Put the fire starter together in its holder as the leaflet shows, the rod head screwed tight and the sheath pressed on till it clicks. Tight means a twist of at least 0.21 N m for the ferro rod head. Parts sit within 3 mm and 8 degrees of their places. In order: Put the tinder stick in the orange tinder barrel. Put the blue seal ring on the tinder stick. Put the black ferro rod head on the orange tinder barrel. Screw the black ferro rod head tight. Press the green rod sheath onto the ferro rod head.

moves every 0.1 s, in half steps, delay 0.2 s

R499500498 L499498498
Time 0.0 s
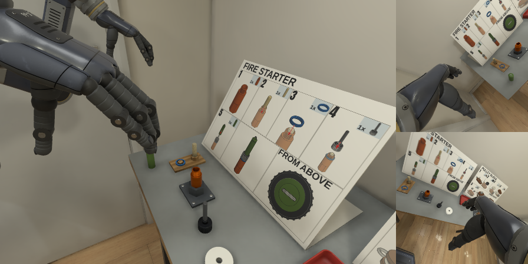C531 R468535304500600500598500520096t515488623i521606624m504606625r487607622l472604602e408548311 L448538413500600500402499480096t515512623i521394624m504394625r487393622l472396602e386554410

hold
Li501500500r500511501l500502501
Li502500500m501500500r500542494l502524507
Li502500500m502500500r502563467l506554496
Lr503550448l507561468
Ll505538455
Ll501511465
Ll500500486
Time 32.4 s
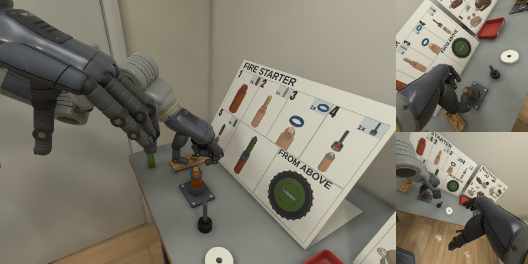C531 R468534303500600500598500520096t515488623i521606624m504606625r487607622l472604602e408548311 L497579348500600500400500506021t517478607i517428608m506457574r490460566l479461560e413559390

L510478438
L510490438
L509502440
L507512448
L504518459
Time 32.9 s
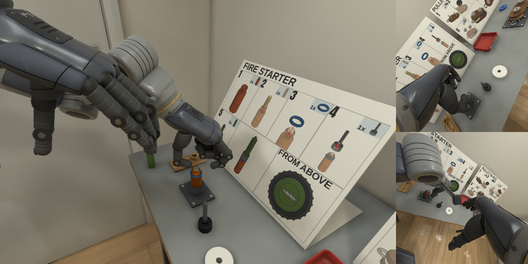C531 R468534303500600500598500520096t515488623i521606624m504606625r487607622l472604602e408548311 L500573332499600500400499506021t517478607i517428608m506457574r490460566l479461560e423555382

L502520473
L500516485
L500510494
hold
L498500499
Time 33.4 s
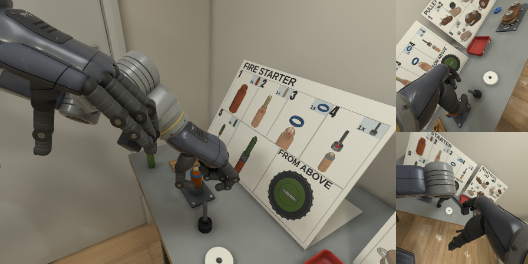C531 R468534303500600500598500520096t515488623i521606624m504606625r487607622l472604602e408548311 L501578324499600500400499506021t517478607i517428608m506457574r490460566l479461560e424556378

hold
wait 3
Lt501502504i500497506m500500505
Lt501510513i501486514m499496522
Lt501522517i504475516m499473543
Lt500529512i506473509m500448544
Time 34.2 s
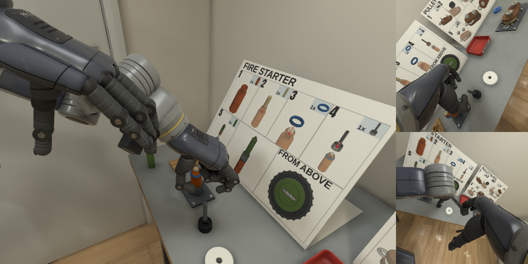C531 R468534303500600500598500520096t515488623i521606624m504606625r487607622l472604602e408548311 L501578325499600500400500506027t517482612i516422616m506457582r490460566l479461560e424556379

Lt500523503i505486502m501445526
Lt497512499i504494499m501466506
Li502497499m501484499
hold
hold
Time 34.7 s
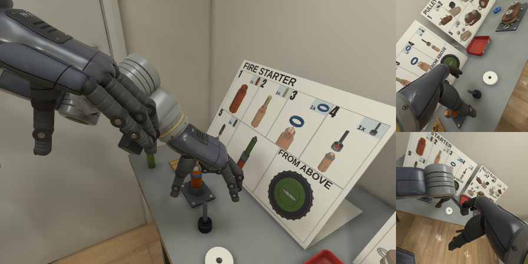C531 R468534303500600500598500520096t515488623i521606624m504606625r487607622l472604602e408548311 L501578325499600500400499506096t515512623i523395624m506397625r490460566l479461560e424556379

L498502499t500497501i500507501m500506500
L498506499t500489501i500516501m500513500
L498512499i500515501m500513500e498500506
L498516499t500488500i500513500m500513500
L498520499t500489500i500513500m500512500
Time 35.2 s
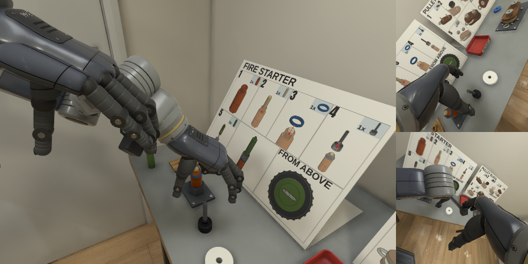C531 R468534303500600500598500520096t515488623i521606624m504606625r487607622l472604602e408548311 L501580325500600500400500506080t515502625i523409625m506406625r490460566l479461560e423556379

L498524499t500488500i500512500m500512500
L498526499t500487500i500505500m500510500
L498530499i500503500m500505500
L499530502t500497500m500503500
L499530502t500502500i501500500m500500501
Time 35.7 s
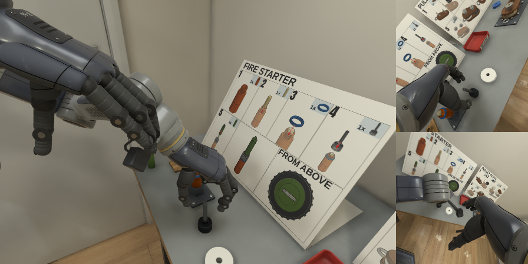C531 R468534303500600500598500520096t515488623i521606624m504606625r487607622l472604602e408548311 L501587325499600500400499506048t515485624i523422625m506422625r490460566l479461560e421559379

L498532499t500497500i500502500m500503500r500500499l500499499
L498530499t500497500i500501500m500501500r500501500l500499500
L499528498t500496500i500502500m500502500r500500499
L499526498t500499500i500499500m500499500r500500501
L497522497i500499500
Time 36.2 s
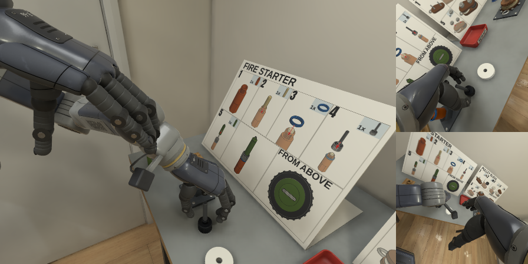C531 R468534303500600500598500520096t515488623i521606624m504606625r487607622l472604602e408548311 L501596325499600500400499506043t515483624i524424625m506424625r490460566l479460560e418563378

L497518497t500501500l500501500
L499512498
L499508498
Li500501500
L498500499
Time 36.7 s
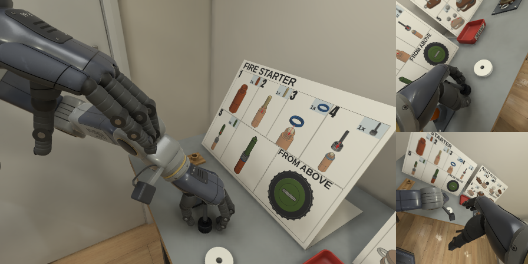C531 R468534303500600500598500520096t515488623i521606624m504606625r487607622l472604602e408548311 L501601325499600500400499506045t515483624i524423625m506423625r490460567l478461560e416564377

hold
hold
Lt500495500i500504500m500504500
Li500505500m500505500
Lt500495500i500505500m500505500
Lt500495500i500505500m500505500
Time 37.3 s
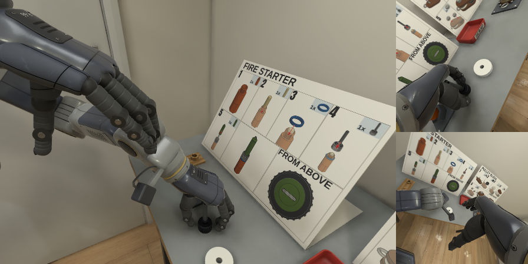C531 R468534303500600500598500520096t515488623i521606624m504606625r487607622l472604602e408548311 L501601325499600500400499506038t515480625i524427625m506427625r490460567l478461560e416565377

Lt500496500i500505500m500505500
Lt500496500i500505500m500505500
Lt500495500i500505500m500505500
Lt500500499i500501500m500505500
Lt500498500i500502500m500501500
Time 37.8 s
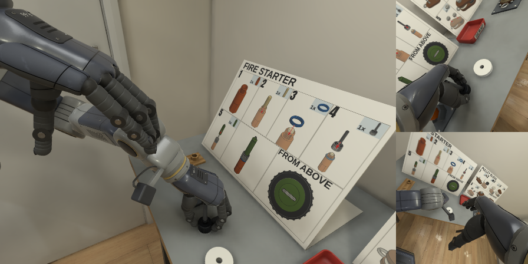C531 R468534303500600500598500520096t515488623i521606624m504606625r487607622l472604602e408548311 L501601325500600500400500506026t515475625i524434626m506434626r490460567l478461560e416565377

Lt501491498i499504499m500503499r500500498l500499499
Lt501484496i499507498m500504497r500500497l501500497
Lt501486497i499506498r500500497l501499497
Lt501486497i499507498m500506498r500500497
Li499508498r500500497l501500498
Lr500500497l500500498
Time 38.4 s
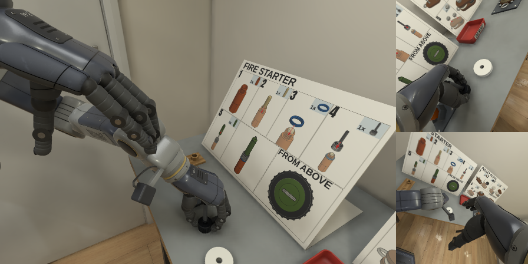C531 R468534303500600500598500520096t515488623i521606624m504606625r487607622l472604602e408548311 L501601325499600500400499506024t515473624i524434625m506435625r490460564l479460557e416565377

Lt501486496r500500497l500500498
Lr500500497l500500498
Lt501485496i498508498m500507497l500499498
L498496499i498509498r500499498l500499498
L498492499r500499498l500499498
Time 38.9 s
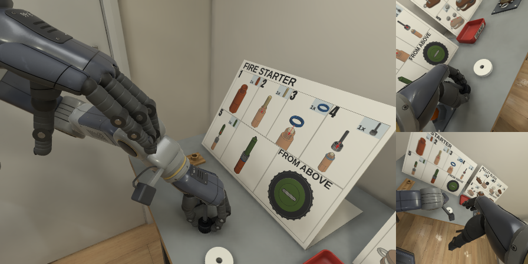C531 R468534303500600500598500520096t515488623i521606624m504606625r487607622l472604602e408548311 L501601325500600500400500506024t515473624i524434626m506435625r490460559l479460554e416565377

L500486500t501484496e507490506
L498482499r500499499l500499499
L498478499
L498476499t502483495m499508497r499499499
L498472501i499510497r499499499
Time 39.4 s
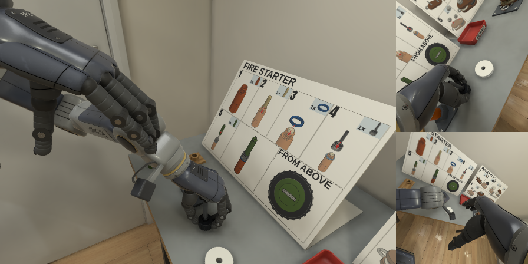C531 R468534303500600500598500520096t515488623i521606624m504606625r487607622l472604602e408548311 L501598325500600500400500506023t515473624i524434626m507435625r490459557l478459551e417563378

L497470503t502482495r500498499
L497466503
L496464505
L497462510500498500500
L496462513500494500500
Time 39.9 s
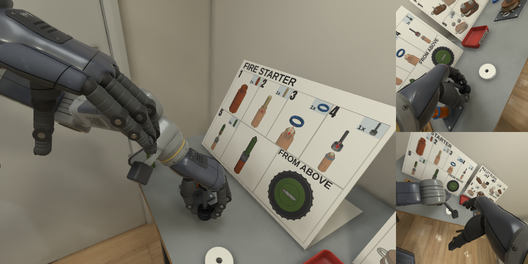C531 R468534303500600500598500520096t515488623i521606624m504606625r487607622l472604602e408548311 L501590326500600500400500506023t515473624i524435626m506435625r490457556l478458551e419561379

L495464515500488500500
L494466521500482500500e510486509
L492466527500478500500
L493472531500474500500
L492478533502470501500
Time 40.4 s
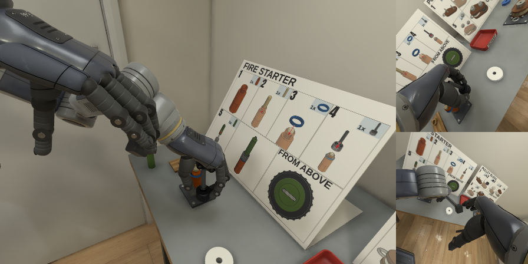C531 R468534303500600500598500520096t515488623i521606624m504606625r487607622l472604602e408548311 L500580331500600500400500495023t515473624i524435626m506435625r490457556l478458551e421558381

L490484535502470501500
L490490533500468500500
L492496533500466500500
L493500531502468501500
L493502529502468501500
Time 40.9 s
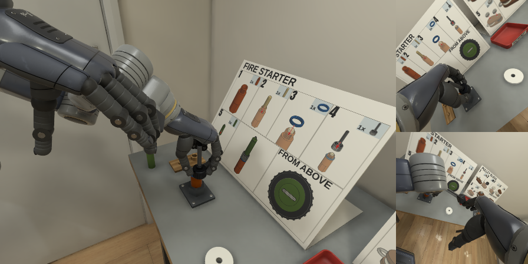C531 R468534303500600500598500520096t515488623i521606624m504606625r487607622l472604602e408548311 L498576341500600499406500466023t515473624i524435626m506435625r490457556l478458551e421558381

L493504523500470500500
L494506519500474500500e502498499
L495508515502476501500
L497510512502480501500
L497508503500488500500
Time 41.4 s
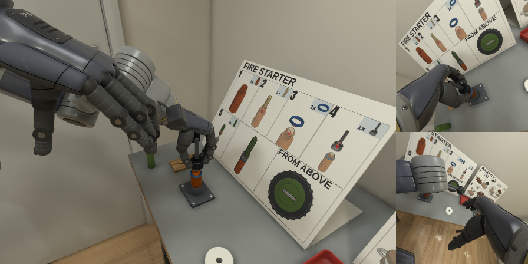C531 R468534303500600500598500520096t515488623i521606624m504606625r487607622l472604602e408548311 L496577349500600500419500441023t515473624i524435626m506435625r490457556l478458551e421558380

L498506499500492500500
hold
hold
hold
Lt500483495i498510497
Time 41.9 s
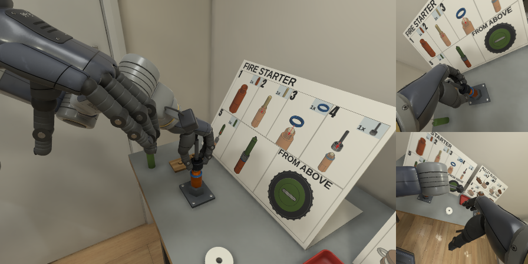C531 R468534303500600500598500520096t515488623i521606624m504606625r487607622l472604602e408548311 L496579350500600500425500434023t515473624i524435626m506435625r490457556l478458551e421559379

L497500497
L497504497499500498500
L497506497
L499504498498500499500
L499504498498500499500
L496504499499500498500
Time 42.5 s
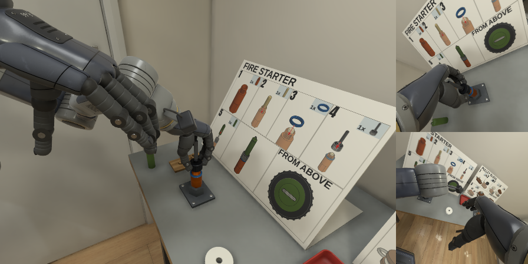C531 R468534303500600500598500520096t515488623i521606624m504606625r487607622l472604602e408548311 L496580349501600499425500434023t514473624i524435626m506435625r490457556l478458551e420560379

L496502499499500498500
hold
hold
L499500498
L499502498
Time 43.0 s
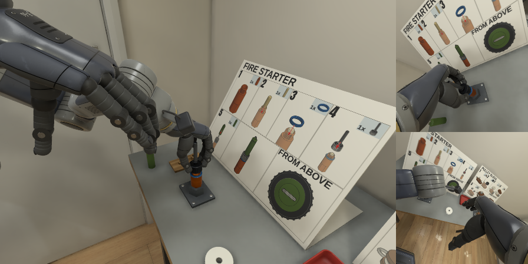C531 R468534303500600500598500520096t515488623i521606624m504606625r487607622l472604602e408548311 L496581349502600498425500434023t514473624i524435626m506435625r490457556l478458551e419561379

L499504498t502482495
L499504498
L499504498
L497504495
hold
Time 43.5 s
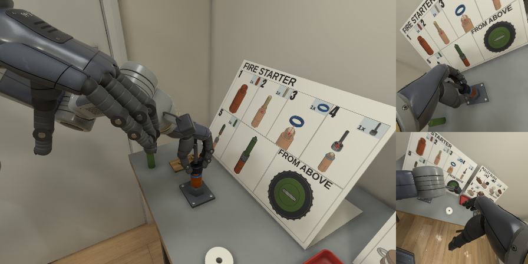C531 R468534303500600500598500520096t515488623i521606624m504606625r487607622l472604602e408548311 L496582350502600498425500434023t514473624i524435626m506435625r490457556l478458551e419561379

hold
L499504498500516500500
L499504498500532500500
L497502497499536502500
L499502498499536502500e481500523
L499502498500538500500
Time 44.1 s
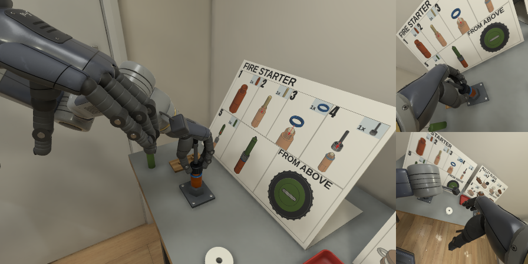C531 R468534303500600500598500520096t515488623i521606624m504606625r487607622l472604602e408548311 L496582350502600498416500446023t515473624i524435625m506435625r490457556l478458551e416562382

L499502498500538500500
L497502497500538500500
L497504497500538500500
L499504498500536500500
L499504498500536500500e487496521
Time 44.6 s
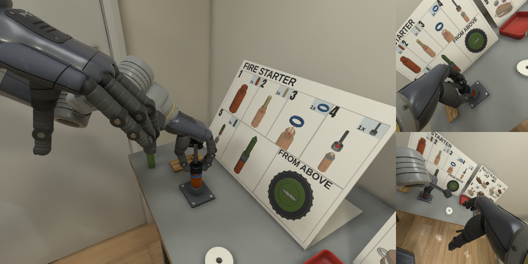C531 R468534303500600500598500520096t515488623i521606624m504606625r487607622l472604602e408548311 L496582350500600497402500478023t515473624i524435625m506435625r490457556l478458551e411562388

L499504498500538500500
L499504498500538500500
L499504498500536500500
L498504499500536500500
L498504499499538502500
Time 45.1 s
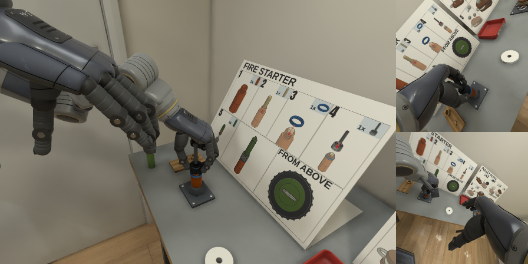C531 R468534303500600500598500520096t515488623i521606624m504606625r487607622l472604602e408548311 L496582350500600498401500512023t515473624i524435625m506435625r490457556l478458551e408561392

L498502499499538502500
L498504499500536500500
L498504499500534500500
L498502499500522500500e502490507
hold
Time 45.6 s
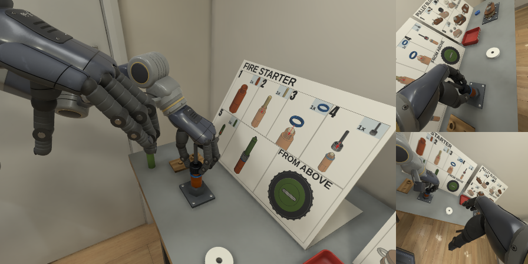C531 R468534303500600500598500520096t515488623i521606624m504606625r487607622l472604602e408548311 L496583350499600498411500545023t515473624i524435625m506435625r490457556l478458551e409558395

Lt501483495i498511497m501507498
hold
L498504499500504500500
L498504499500516500500
L498504499500528500500
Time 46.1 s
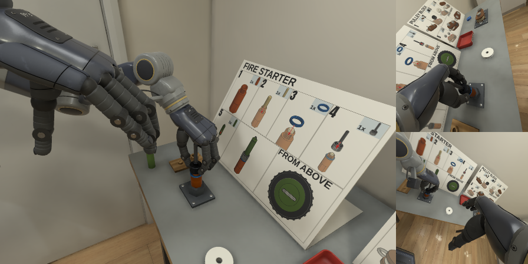C531 R468534303500600500598500520096t515488623i521606624m504606625r487607622l472604602e408548311 L496582350499600497414500551023t515473624i524435626m506435625r490457556l478458551e409557395

L499504498502536501500
L499504498502538501500
L499502498500538500500
L498502499500536500500
L498504499500536500500
